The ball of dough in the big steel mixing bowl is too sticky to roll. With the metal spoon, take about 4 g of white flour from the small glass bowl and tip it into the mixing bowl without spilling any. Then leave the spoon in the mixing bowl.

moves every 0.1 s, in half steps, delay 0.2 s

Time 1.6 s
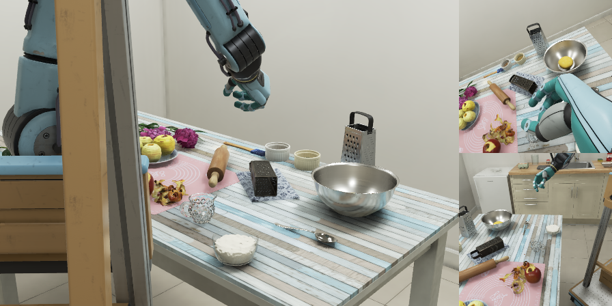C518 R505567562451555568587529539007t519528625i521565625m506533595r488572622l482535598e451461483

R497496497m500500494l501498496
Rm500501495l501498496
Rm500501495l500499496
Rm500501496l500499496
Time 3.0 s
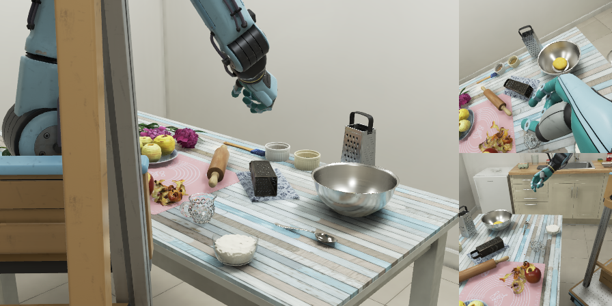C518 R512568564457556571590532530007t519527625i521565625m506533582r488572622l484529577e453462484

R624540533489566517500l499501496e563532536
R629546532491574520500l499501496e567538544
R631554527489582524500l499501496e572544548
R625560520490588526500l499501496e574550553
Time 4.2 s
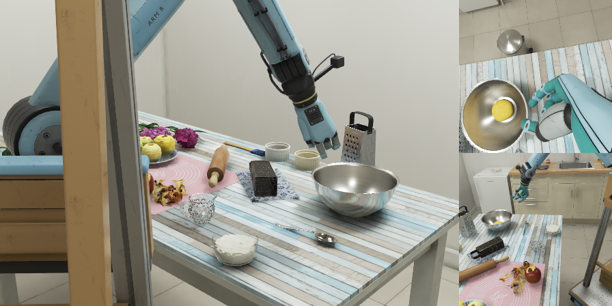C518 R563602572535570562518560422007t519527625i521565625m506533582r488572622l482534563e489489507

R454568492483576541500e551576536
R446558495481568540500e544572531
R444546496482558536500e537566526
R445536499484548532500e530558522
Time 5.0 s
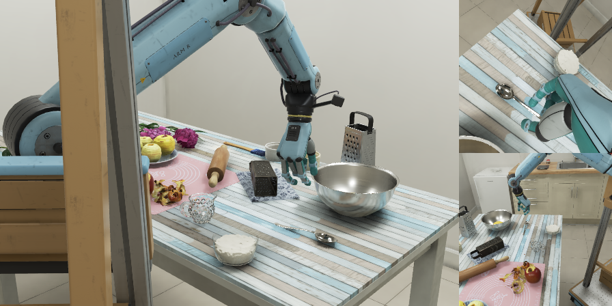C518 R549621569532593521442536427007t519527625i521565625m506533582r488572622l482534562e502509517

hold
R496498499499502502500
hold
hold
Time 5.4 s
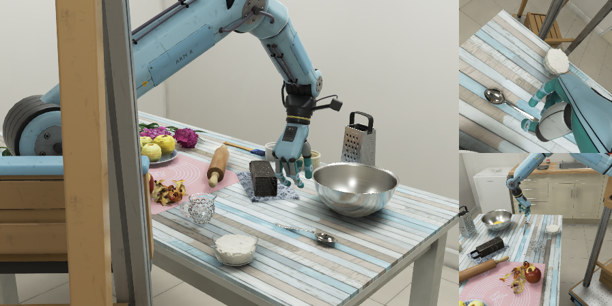C518 R547622569529594517437532429007t519527625i521565625m506533582r488572622l482534562e503511517

hold
R498512499497500503500e515522499
R498530499493500508500e530548500
R500560500486500516500e547590505
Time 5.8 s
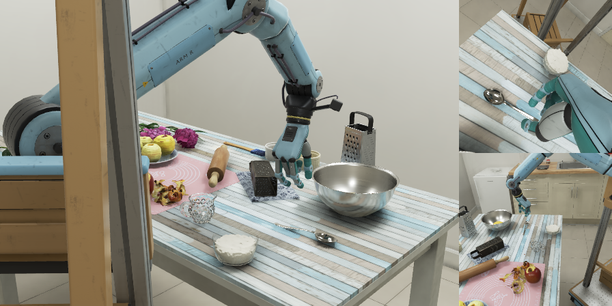C518 R547622569529594517437532430007t519527625i521565625m506533582r488572622l482534562e503512518

R502582501481498523500e555626512
R503598503477498528500e554660520
R504600501476500530500e544674527
R503586499478500524500e525652526
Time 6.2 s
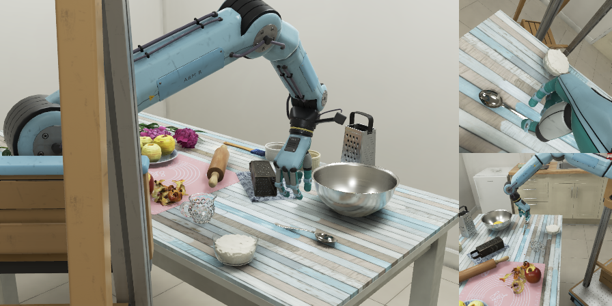C518 R547634569517598508434517427007t519527625i521565625m506533582r488572622l482534562e512530519

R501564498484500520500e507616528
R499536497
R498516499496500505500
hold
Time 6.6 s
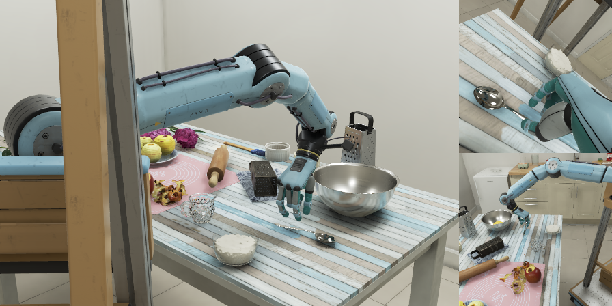C518 R547646569504600497433501426007t519527625i521565625m506533582r488572622l482534562e514551523

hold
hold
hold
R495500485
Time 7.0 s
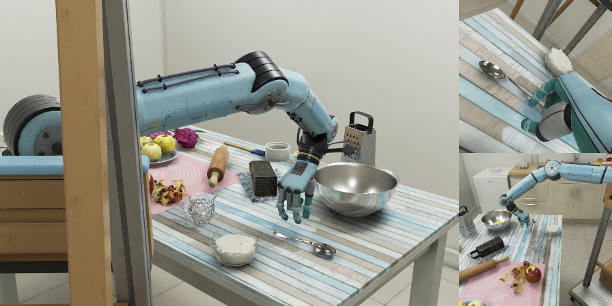C518 R547647569504600497433500426007t519527625i521565625m506533582r488572622l482534562e514552524

R490504469500502500500
R486508446
R480510433
R480510433500502500500
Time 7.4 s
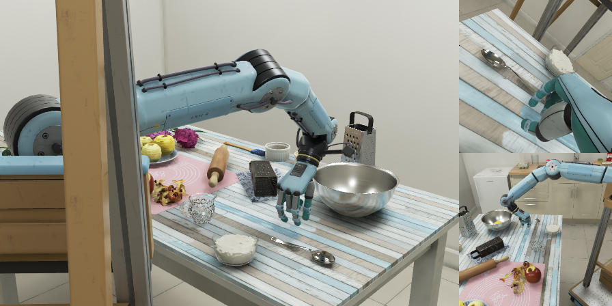C518 R546648567504600497433500426007t519527625i521565625m506533582r488572622l482534562e515551523

R482508444
R490504464
R494500481
hold
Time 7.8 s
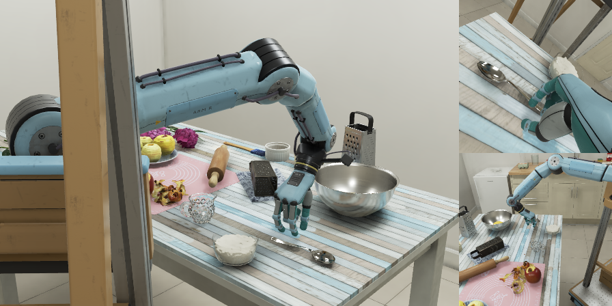C518 R543650557504600497432500427007t519527625i521565625m506533582r488572622l482534562e518545515

hold
hold
R496500482500502500500
R492502465
R489502449500504500500
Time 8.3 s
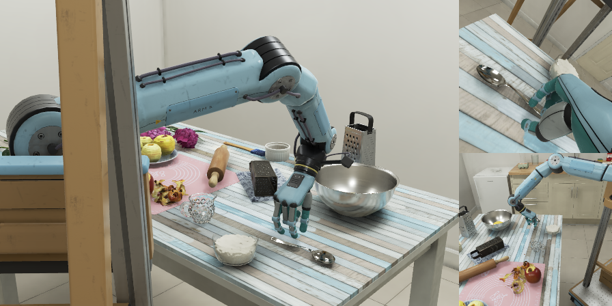C518 R543650555504600497432500427007t519527625i521565625m506533582r488572622l482534562e519544513

R487502448500504500500
R490500462
hold
hold
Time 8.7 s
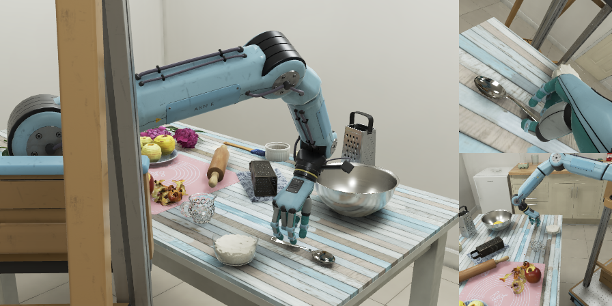C518 R541651548504600496431500428007t519527625i521565625m506533582r488572622l482534562e520541509

hold
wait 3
R499500497
R499504497
R499508497
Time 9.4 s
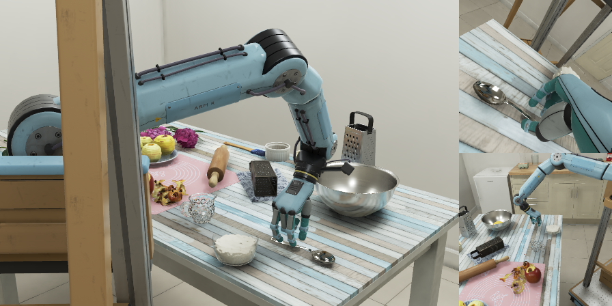C518 R541651547504600496430500428007t519527625i521565625m506533582r488572622l482534562e521540507

R498510499
R498510499
R498510499
R499510497
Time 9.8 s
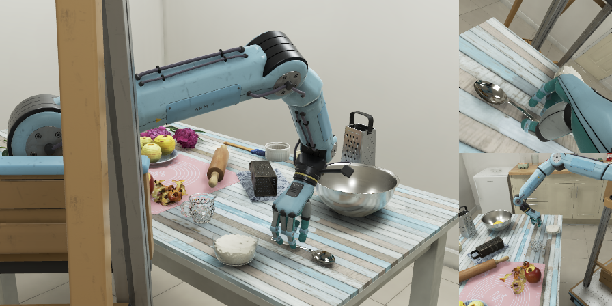C518 R541653547504600496430500428007t519527625i521565625m506533582r488572622l482534562e521541507

R498510499
R498510499
R498512499
R498512499
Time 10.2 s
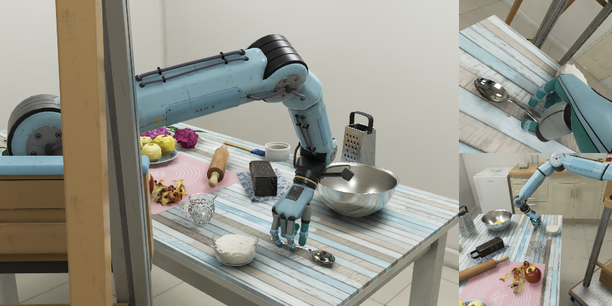C518 R541655547504600496430500428007t519527625i521565625m506533582r488572622l482534562e521543508

R498512499
R498498499t501499499
Rt501498499
Rt501497500
Rt500498500
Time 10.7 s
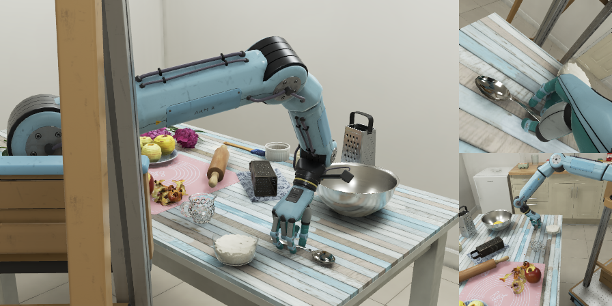C518 R541656547504600497430500428006t519528625i521565625m506533582r488572622l482534562e521543508

Rt500500501
hold
Rt500499500i500493500m500500506
Rt500511500
Rt499517499i500493500m500500505
Rt498517499i500492499
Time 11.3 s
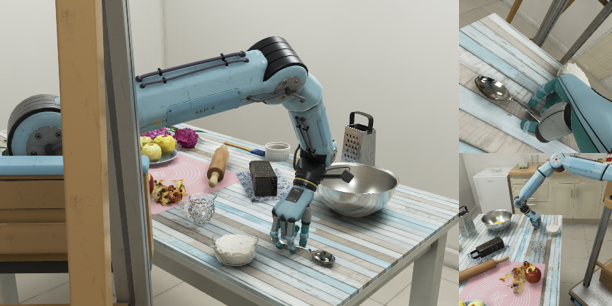C518 R541656547504600496430500428007t519526625i521563626m506533584r488572622l482534562e521543508

R497498497t499520495
Rt500525491i499491497
Rt501525490
Rt502512494i499491497
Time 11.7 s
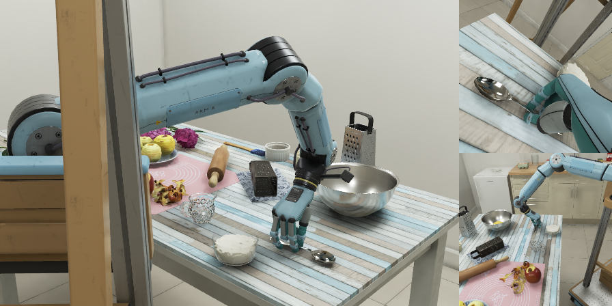C518 R541656547504600496430500428000t518543624i522556626m506533589r488572622l482534562e521543508

Rt502500499
Rt502497500
Rt501498500
Rt501500500
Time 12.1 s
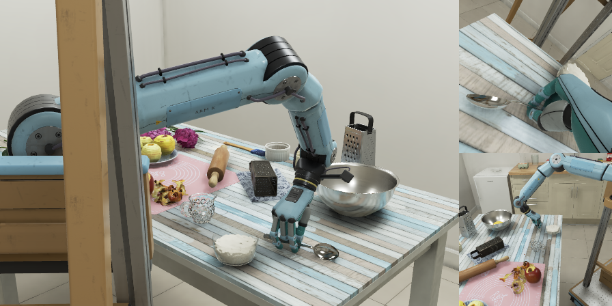C518 R541656546504600496430500428000t519547622i521557626m506533589r488572622l482534562e521543508

hold
hold
R498496499500492500500m500501500
R498494499500484500500
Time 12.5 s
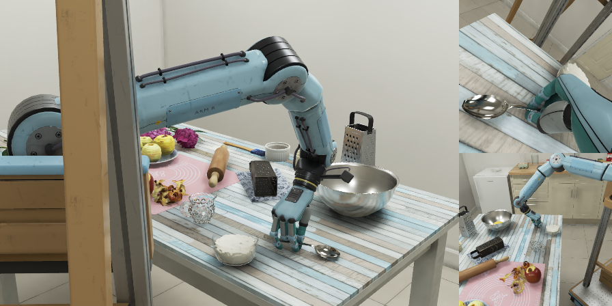C518 R541656546504600496430500428000t519543624i521554625m506533589r488572622l482534562e521543508

R498492499500472500500
R496492499500466500500
R496492499500460500500
R496490499501458498500
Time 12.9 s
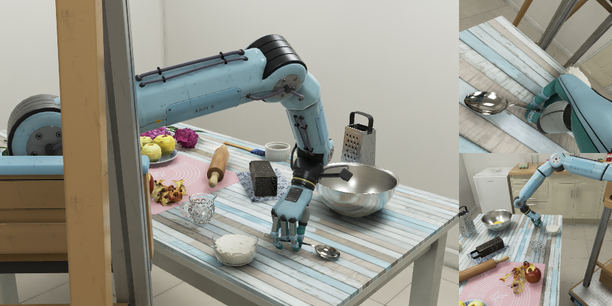C518 R541655546504600497440500420000t519543624i521554625m505533589r488572622l482534562e520542509

R497488497501460498500
R497486497500464500500
R497478497500474500500
R498472499
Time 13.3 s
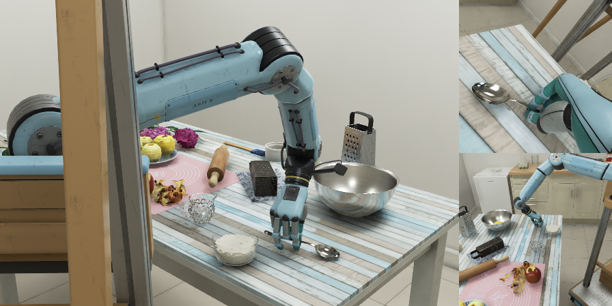C518 R541654546505600498457500410000t519543624i521554625m505533589r488572622l482534563e519539510

R498468499
R498472499500498500500
Rt501502499
Rm501500501
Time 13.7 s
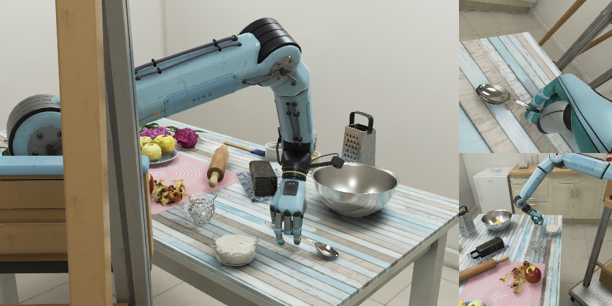C518 R541650546505600499465500406000t519543624i521554625m505533589r488572622l482534562e518534510

hold
hold
Rm500500501
hold
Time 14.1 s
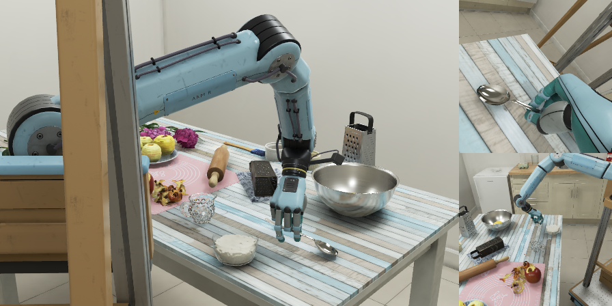C518 R541649546505600499466500406000t519542623i521553625m506533589r488572622l482534562e518534510

Rm499501502r499492501
Rr499486496
Rm499502501r500486496
Rm500502501r501487495
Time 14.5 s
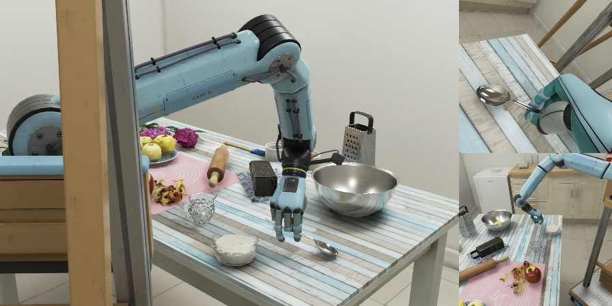C518 R541649546505600498466500406000t519542623i521553625m505533589r487564621l482534562e518534510

Rm501502500r502488494
Rm502501500r502488493
Rm502499499r502489493
Rm501498500r501489492
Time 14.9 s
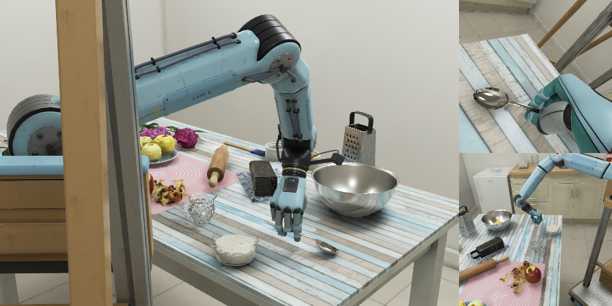C518 R541649546505600498466500406000t519542623i521553625m506535589r489548613l482534563e518534510

Rm500497500r501490491
Rm499498501r501492493
Rm498499502
Rm498502504
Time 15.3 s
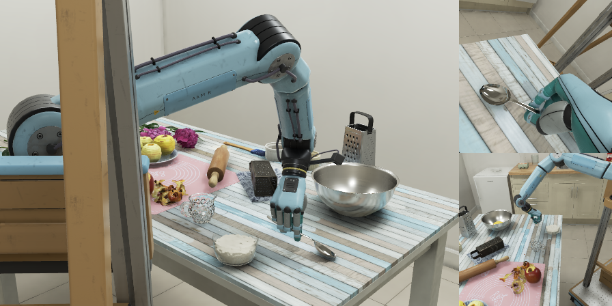C518 R541649546505600498466500406000t520541624i521552625m506531587r490539608l482534562e518534510

Rm499504506
Rm500506507
Rm501506507
R496496499m502506507
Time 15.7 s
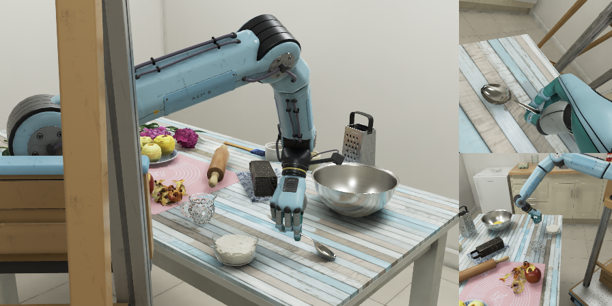C518 R541649546505600498466500406000t519541624i521552625m504531587r490539608l482534562e518534510

R492490497m502507507
R487480495501498503500m501507508
R477464494502496505500
R467446492504494508500m498505509
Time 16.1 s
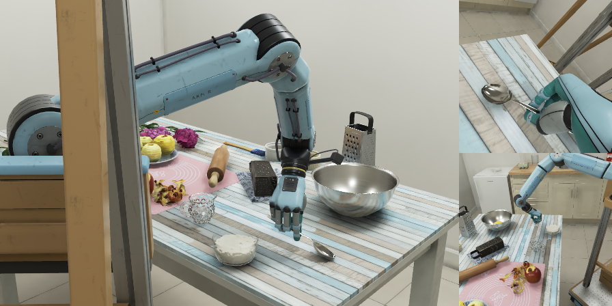C518 R540648546505600498466500406000t520542624i521553625m507533588r490539608l482534562e517533510

R455428490504492508500m498504508
R447418489503492510500m498503507
R442410489503492510500t500505498m498503507
R440410489505492510500t500508497
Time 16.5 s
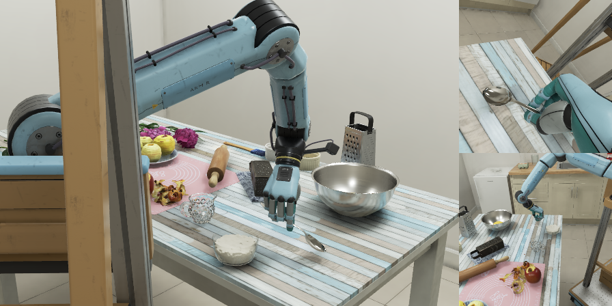C518 R535640545501600500469501405000t520541624i521553625m506534588r490539608l482534562e516526507

R436414487505490510500t500511496
R430424487504490512500t501514495m500503506
R417442487504488512500t501516494i500493497
R405462486505488515500t501516494
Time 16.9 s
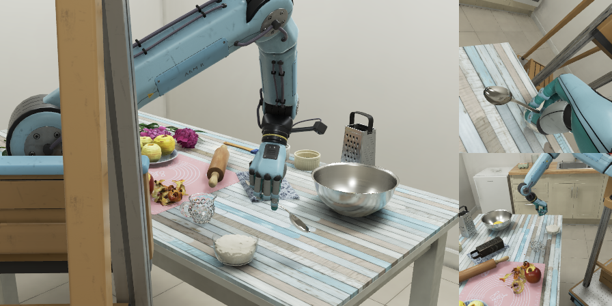C518 R525626544496600503474502403000t519543623i521554625m504533589r490539608l482534562e512513502

R391480484507486515500
R382494485506486517500
R376502482506486517500e491482490
R376504482506486517500e494488493
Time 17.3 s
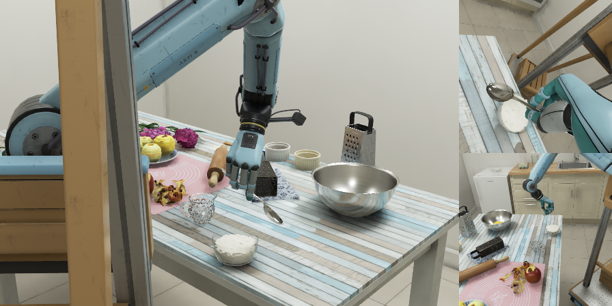C518 R507620541487599506482503402000t519545623i522555626m504534589r490539608l482534562e507503497

R387504482505486515500e495492496
R401504485506488513500
R425502490505492510500
R446500491504494508500
